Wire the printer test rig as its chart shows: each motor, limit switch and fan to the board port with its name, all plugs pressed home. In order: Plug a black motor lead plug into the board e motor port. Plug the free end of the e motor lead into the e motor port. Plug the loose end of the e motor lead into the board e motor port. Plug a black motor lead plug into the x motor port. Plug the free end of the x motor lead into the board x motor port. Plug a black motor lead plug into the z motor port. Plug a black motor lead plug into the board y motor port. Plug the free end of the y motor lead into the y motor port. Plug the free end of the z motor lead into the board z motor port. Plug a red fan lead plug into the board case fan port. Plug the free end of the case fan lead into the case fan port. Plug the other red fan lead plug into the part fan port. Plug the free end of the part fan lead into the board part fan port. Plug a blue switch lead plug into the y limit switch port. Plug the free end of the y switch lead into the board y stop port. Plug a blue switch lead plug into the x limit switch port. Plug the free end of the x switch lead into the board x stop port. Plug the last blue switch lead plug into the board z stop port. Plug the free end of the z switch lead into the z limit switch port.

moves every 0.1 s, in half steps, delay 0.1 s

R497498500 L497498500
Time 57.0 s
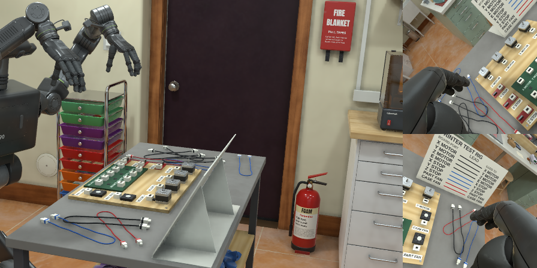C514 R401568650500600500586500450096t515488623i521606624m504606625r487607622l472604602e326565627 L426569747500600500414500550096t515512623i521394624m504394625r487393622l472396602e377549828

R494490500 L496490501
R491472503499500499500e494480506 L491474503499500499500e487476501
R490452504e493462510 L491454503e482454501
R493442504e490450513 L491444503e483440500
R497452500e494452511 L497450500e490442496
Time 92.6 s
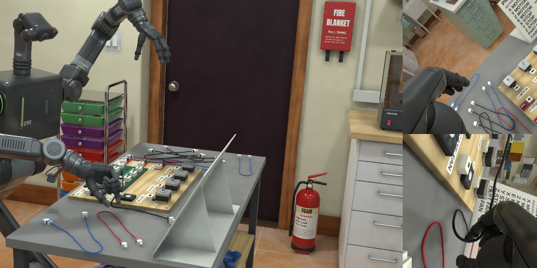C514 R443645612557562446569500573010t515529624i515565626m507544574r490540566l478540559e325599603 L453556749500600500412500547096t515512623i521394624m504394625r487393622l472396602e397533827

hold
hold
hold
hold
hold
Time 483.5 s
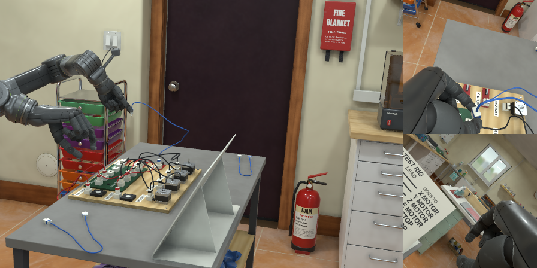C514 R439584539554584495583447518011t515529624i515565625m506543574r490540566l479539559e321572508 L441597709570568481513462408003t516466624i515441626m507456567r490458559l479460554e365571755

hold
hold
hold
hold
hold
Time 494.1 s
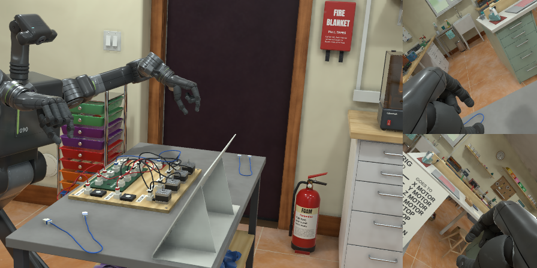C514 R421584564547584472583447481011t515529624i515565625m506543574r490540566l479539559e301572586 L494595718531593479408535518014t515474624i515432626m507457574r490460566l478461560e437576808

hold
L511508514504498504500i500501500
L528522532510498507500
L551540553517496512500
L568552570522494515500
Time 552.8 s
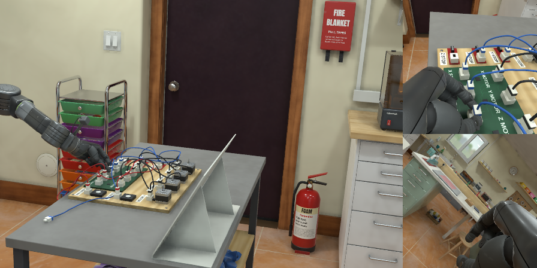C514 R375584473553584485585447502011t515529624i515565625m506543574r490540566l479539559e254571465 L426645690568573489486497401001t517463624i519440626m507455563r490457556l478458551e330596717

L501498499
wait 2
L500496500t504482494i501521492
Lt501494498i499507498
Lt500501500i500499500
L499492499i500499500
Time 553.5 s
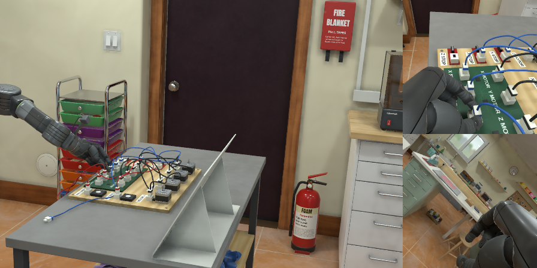C514 R375584473553584484585447502011t515529624i515565625m506543574r490540566l479539559e254572465 L426645690567573488486497401001t516464624i519439626m507455563r490457556l478458551e329595717

L489478497t501502500i501498500
L476456498t500502500i500498500
L459422498t500506500i499496499m500500502r500501501l500501501
L445394498t500507500i498496499m500501505r500502504l500500503
L438380496t499506500i497497499m500500506r500501504l501502505
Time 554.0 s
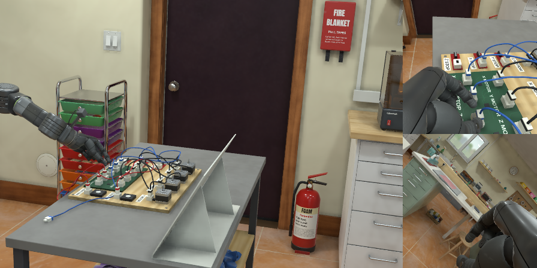C514 R376584473553584484585447502011t515529624i515565625m506543574r490540566l479539559e254572465 L422637689567573488486497401007t516467624i519435626m507455563r490457557l478459551e326594720

L438384496504504501500t499504500m499500506r500503504l501501503
L451400492521522505500m499500506r500501505l501502504
L466420488537542509500m500501504r500501505
L488442484544554511500m500501503
L503458477547558511500i499501500l500500502
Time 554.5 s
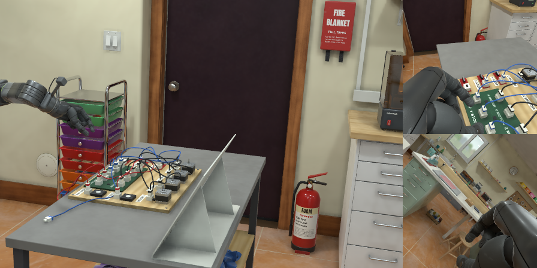C514 R375584473553584485585447502011t515529624i515565625m506543574r490540566l479539559e254571465 L408611688563577489472509404014t515473624i516432625m506456572r490460564l479461557e317592724

L515470469544560511500m500500501
L523472458542562512500
L529470447539562512500
L534466437535562510500m500500501
Re500502500 L538462427532562510500e537472478
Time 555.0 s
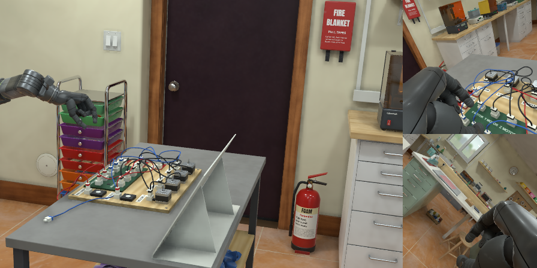C514 R375584474553584484585447502011t515529624i515565625m506543574r490540566l479539559e254572465 L411603680550586490431533436014t515473624i515433625m506457574r490460566l479461559e317591724

L538460427528558509500
L529466441523544506500
L520478458515532504500
L509488480507516502500
hold
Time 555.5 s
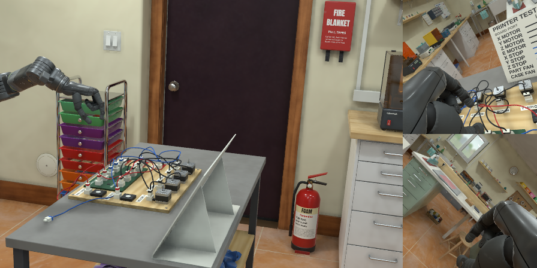C514 R376584473553584485585447502011t515529624i515565625m506543574r490540566l479539559e254572465 L420595663538592491408536486014t515473624i515433625m506457574r490460566l479461559e326585719

hold
L499498501500500500500
hold
hold
B503500501
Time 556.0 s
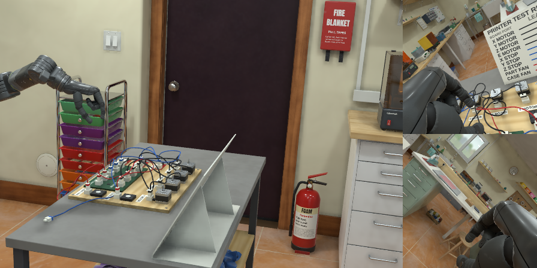C514 R375584473553584484585447502011t515529624i515565625m506543574r490540566l479539559e254572465 L420594663538592491408537488014t515473624i515433625m506457574r490460566l479461559e327584718

B512500506
L500500500 B526499513
B540499519
B549499524
B555500527
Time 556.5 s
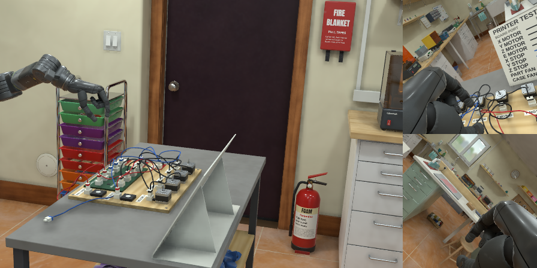C514 R387583475554583486584446505011t515529624i515565625m506543574r490540566l479539559e268572462 L425594665538592492408537485014t515473624i515433625m506457574r490460566l479461559e332584717

B559499529
B558499528
B551499525
B543500521
B532500516
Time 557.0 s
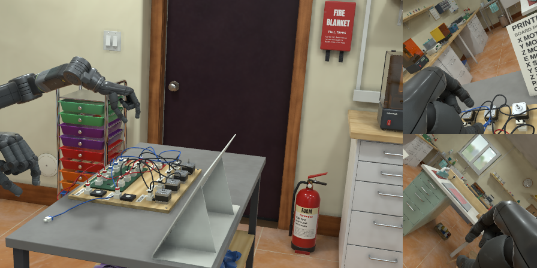C514 R429585480554584492584447513011t515529624i515565625m506543574r490540566l479539559e309572456 L448595673538592496410536476014t515473624i515433625m506457574r490460566l479461559e348584717

B519500509
hold
hold
hold
hold
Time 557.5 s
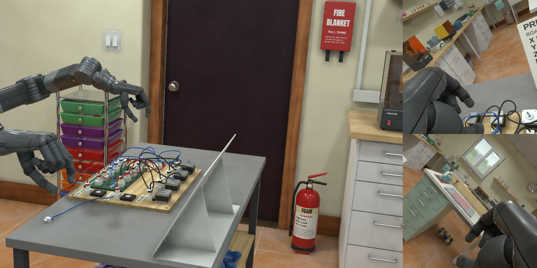C514 R440584483554584493583447516011t515529624i515565625m506543574r490540566l479539559e321572455 L453594677539592497411537474014t515473624i515433625m506457574r490460566l479461559e352584717

hold
hold
hold
hold
hold
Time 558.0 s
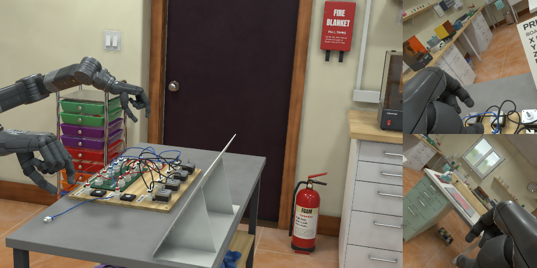C514 R440584483554584493584447516011t515529624i515565625m506543574r490540566l479539559e321572455 L454595677538592497411536474014t515473624i515433625m506457574r490460566l479461559e353584717

hold
L489502486494492503500
L476508467487482507500
L459512440477470511500
L446514424471460514500
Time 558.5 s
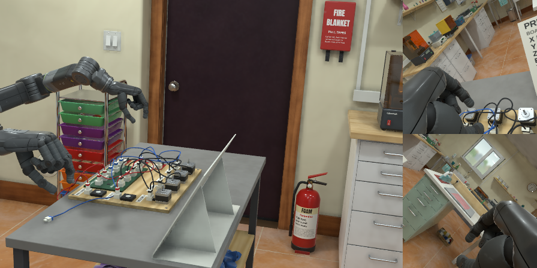C514 R440584483554584493583447516011t515529624i515565625m506543574r490540566l479539559e321572455 L452595674537593495412533467014t515473624i515433625m506457574r490460566l479461559e354584716

L436514411469454519500
L436512411469452522500
L439512411468452525500e562462449
L442512414468452528500e557460447
L443512416470450532500e552444439
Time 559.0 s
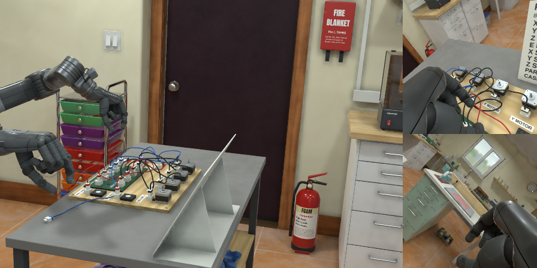C514 R440584483554584493583447515011t515529624i515565625m506543574r490540566l479539559e321572455 L437599652526595482429507430014t515473624i515433625m506457574r490460566l479461559e366578708

L443512418471450536500e539434440
L446516424471448539500e528430440
L449520433472448541500e519438445
L454522441474446545500e515444446
L461522448475446549500e518466455
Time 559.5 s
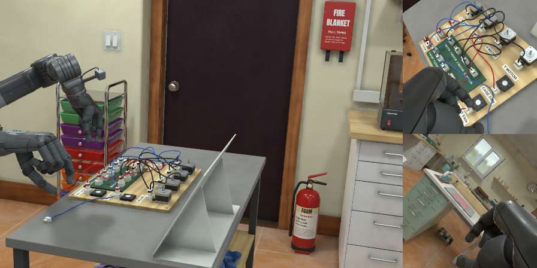C514 R440584483554584493583447515011t515529624i515565625m506543574r490540566l479539559e321572455 L423604632509594466470470409014t515473624i515433625m506457574r490460566l479461559e375563694

L467526454478446552500
L472530460479446553500
L476536467482446556500
L481538474486448558500
L483542477491452559500
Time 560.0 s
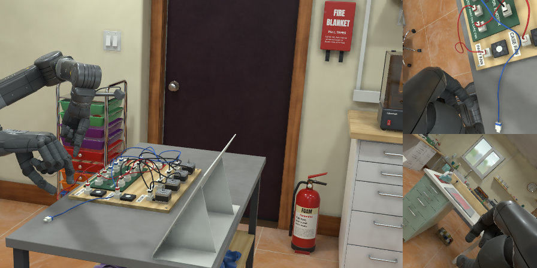C514 R440584483554584493583447515011t515529624i515565625m506543574r490540566l479539559e321572455 L414611620489586450531455416014t515473624i515433625m506457574r490460566l479461559e381562685

L485544479492452561500
L486548483496452562500
L486554483499456562500e527552485
L482568476501464555500e526554481
L475580468502472542500
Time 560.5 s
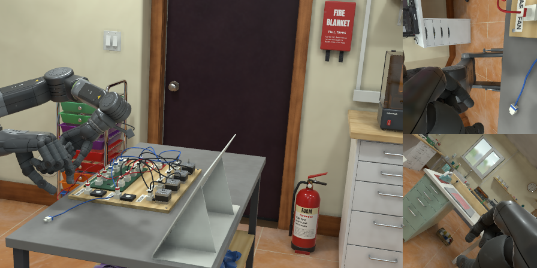C514 R440584483554584493583447515011t515529624i515565625m506543574r490540566l479539559e321572455 L410623614470572437580483442014t515473624i515433625m506457574r490460566l479461559e389574680

L468586464501484524500
L467584463
L474562473
L480540483
L490516493
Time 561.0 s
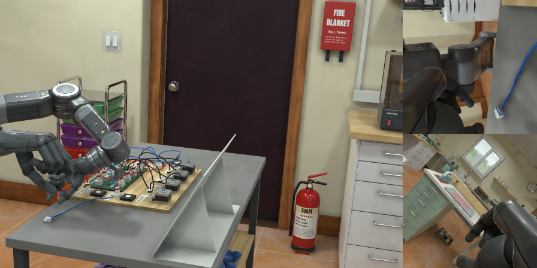C514 R440584483554584493583447515011t515529624i515565625m506543574r490540566l479539559e321572455 L403643605464566434588501453014t515473624i515433625m506457574r490460566l479461559e393586677

L496504499
hold
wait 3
L499498504
hold
hold
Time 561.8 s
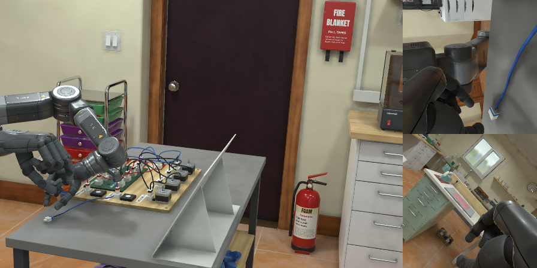C514 R440584483554584493583447515011t515529624i515565625m506543574r490540566l479539559e321572455 L402645604465566434588500453014t515473624i515433625m506457574r490460566l479461559e393587676

hold
L496510499
L493522496
L492532494
L493534496e503512494
L494528497500498500500e504508493
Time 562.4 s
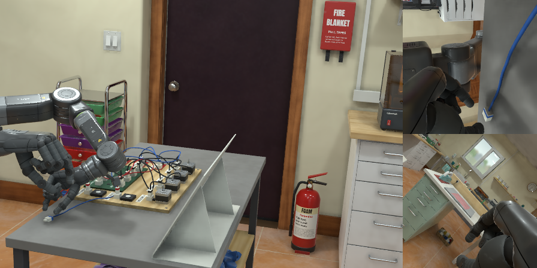C514 R440584483554584493583447515011t515529624i515565625m506543574r490540566l479539559e321572455 L401649603464566434588500453014t515473624i515433625m506457574r490460566l479461559e394589676

L497518500
L497508503
hold
hold
L499500501t501498500i500503500
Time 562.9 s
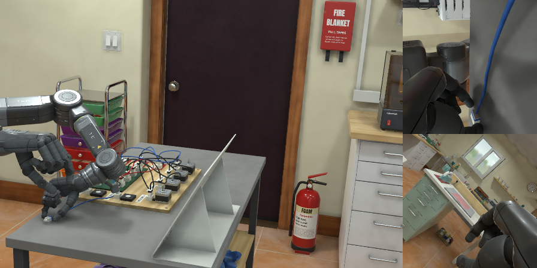C514 R440584483554584493583447515011t515529624i515565625m506543574r490540566l479539559e321572455 L401654602465566433589500454014t514474624i515433625m506457574r490460566l479461559e394591675

Lt501495500i501505500
hold
Lt501495500i501506500
Lt501496500i501506500
Lt501496500i501507500
L500500500t500496500i501508499
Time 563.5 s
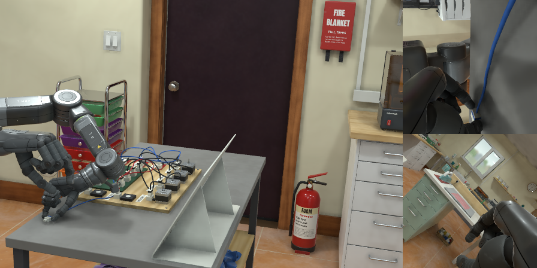C514 R440584483554584493583447515011t515529624i515565625m506543574r490540566l479539559e321572455 L401653602465566433589500454007t515469624i515436626m506457574r490460566l479461559e394591675

L500490500t500496500i501509499
L499476501t500499500i501505499
L499454501t501495498i501507498m500500499
L500440503t501493498m500500497r500500497l500500498
L500442503t501494498i501505498l501500497
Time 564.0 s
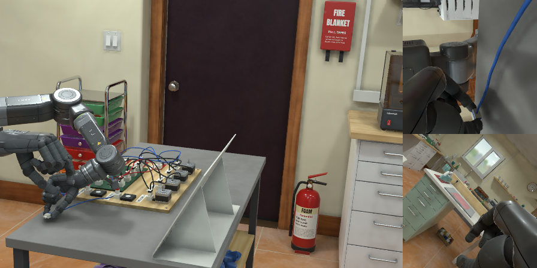C514 R440584483554584493583447515011t515529624i515565625m506543574r490540566l479539559e321572455 L401649602465566433589500454004t515468625i516441626m506457574r490460566l479461559e394589676

L499454501m500500497
L496474501m500500497r500499498l501499498
Lm500500497
hold
Lm500500498r499499498l500500499
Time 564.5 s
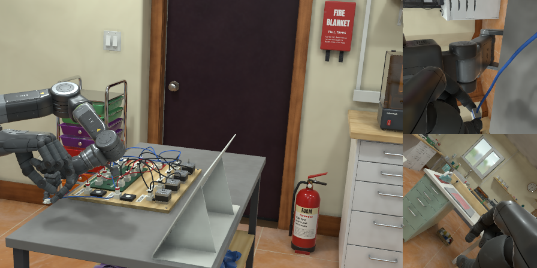C514 R440584483554584493583447515011t515529624i515565625m506543574r490540566l479539559e321572455 L401640602465566433589500454003t515467624i516441626m507456570r490459562l479460556e393584677

hold
L500488506
L504470510
L510446521497500489500e486464517
L515422536495500469500
L519412548494502448500
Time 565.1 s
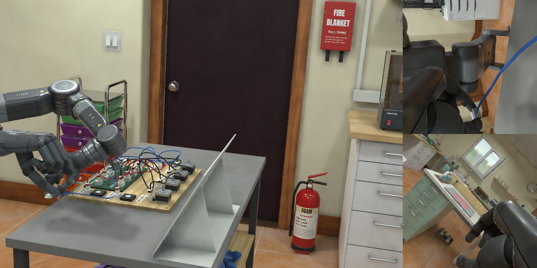C514 R440584483554584493583447515011t515529624i515565625m506543574r490540566l479539559e321572455 L402635604467566433589498454003t515467624i516441626m507456568r490459560l479460555e392581679

L523416556495502435500
L525428557500504428500
L525436557504508427500
L523442558510510427500e436466551
L523448558517512428500e437468544
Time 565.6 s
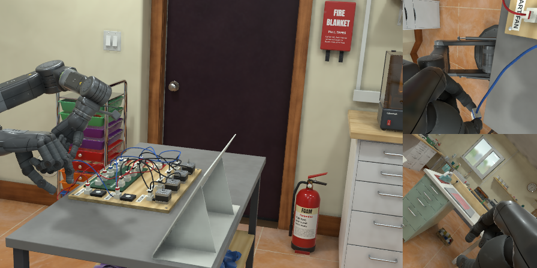C514 R440584483554584493583447516011t515529624i515565625m506543574r490540566l479539559e321572455 L409616617504573432572451451003t515467624i516441626m507456568r490459560l479460555e377568695

L523452561524516430500t501494499
L523456561528520431500t502492498i501506498m500500499l500500499
L524458563532524435500i501507498r500499499l500499499
L526458564539526440500t501491497i501509497m500499498r500499498l500499498
L530458566545528446500t501490497i501510497m500500497r500499497
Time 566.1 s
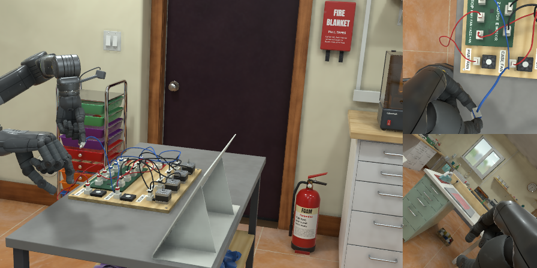C514 R440584483554584493583447516011t515529624i515565625m506543574r490540566l479539559e321572455 L417604633539572442524432431003t516467624i516441626m507456567r490458560l478460554e362564705

L534460567547532451500t500489497i501511497m500500497l500499498
L541462569549534458500m500500497r500499498l500499498e469510522
L551464570550534463500m500499498e473514521
L563464567549534470500t501490497r500499499e480514517
L574468565546532475500
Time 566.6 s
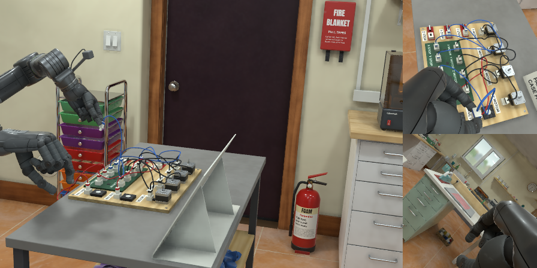C514 R440584483554584493583447516011t515529624i515565625m506543574r490540566l479539559e321572455 L428594650555572457477464410003t515466624i516441626m507455563r490457557l478458551e354567711

L587470561541528482500
L598476555533522488500
L608478546523516492500
L610484539513508496500
L593490527e539478468
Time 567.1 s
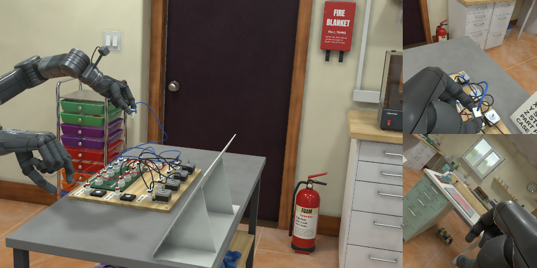C514 R440584483554584493583447516011t515529624i515565625m506543574r490540566l479539559e321572455 L451587665557575468453498412003t516466624i516441626m507455563r490457556l478458551e356568711

L568494518
L537496509
L515498504
L503500500t501493498i501508498
Lt501496499i501505499m500500501r500501501l501501501
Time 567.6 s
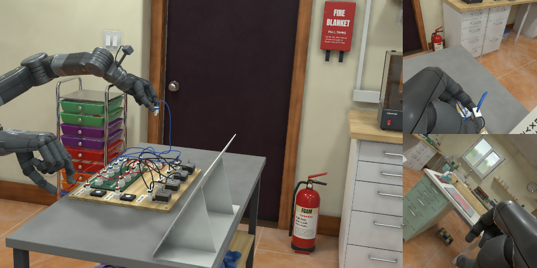C514 R440584483554584493583447516011t515529624i515565625m506543574r490540566l479539559e321572455 L466585669557576469452500412003t516466624i516441626m507455563r490457556l478458551e362565706

Lm500501503r500501502l501501502
Li501506498r500501503
Lm500501503r500501502l501501502
hold
hold
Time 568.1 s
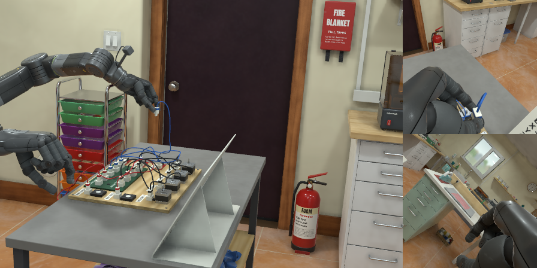C514 R440584483554584493583447516011t515529624i515565625m506543574r490540566l479539559e321572455 L466585669557576469452500412003t516467624i516441626m507456566r490458559l479459553e362565706

hold
Lt500494498m500500501r500500501 B499501505
B497505518
B495511536
B492516552
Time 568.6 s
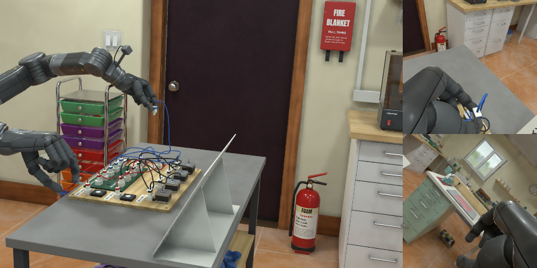C514 R443585488554584495583447518011t515529624i515565625m506543574r490540566l479539559e324572456 L463585674558576471455500411003t516467624i516441626m507456567r490459560l479460554e360565708

L496500510 B491518561
B490519563
B491517557
B493513544
B496507526
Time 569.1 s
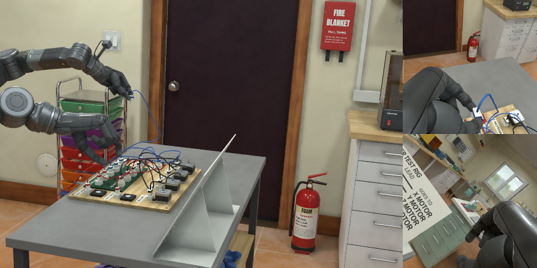C514 R456584530554584506577447535011t515529624i515565625m506543574r490540566l479539559e346572472 L437586717563576483475499403003t516466624i516441626m507456568r490459560l479460554e330565726

hold
hold
hold
hold
hold
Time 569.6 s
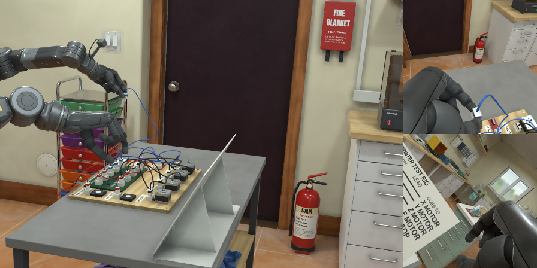C514 R458584534554584508576447537011t515529624i515565625m506543574r490540566l479539559e351572476 L433585720563576485477500403003t516466624i516441626m507456568r490459560l479460554e323565729

hold
hold
hold
hold
hold
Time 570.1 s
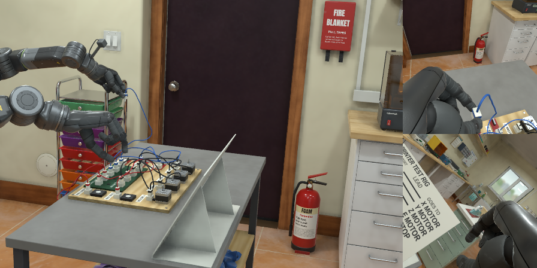C514 R458584535554584508576447537011t515529624i515565625m506543574r490540566l479539559e351572476 L433586721564576485478500403003t516466624i516441626m507456568r490459560l479460554e323565729

hold
hold
hold
hold
hold
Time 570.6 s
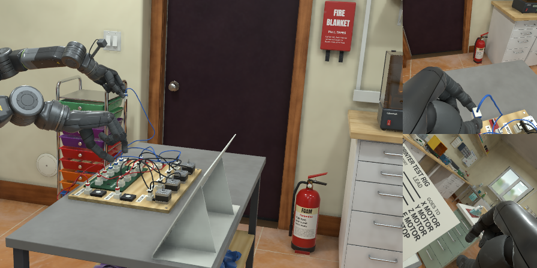C514 R458584535554584508576447537011t515529624i515565625m506543574r490540566l479539559e351572476 L433586721564576485478500403003t516466624i516441626m507456568r490459560l479460554e323565729

hold
hold
hold
hold
hold
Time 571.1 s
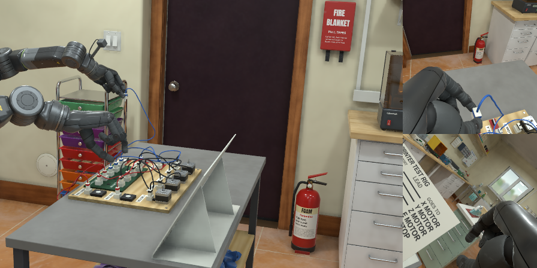C514 R458584535554584508576447537011t515529624i515565625m506543574r490540566l479539559e351572476 L433586721564576485478500403003t516466624i516441626m507456568r490459560l479460554e323565729

L496516510
L494540520501500499500
L491576531503498497500
L490602535503498494500
L490618532504498493500t499494498
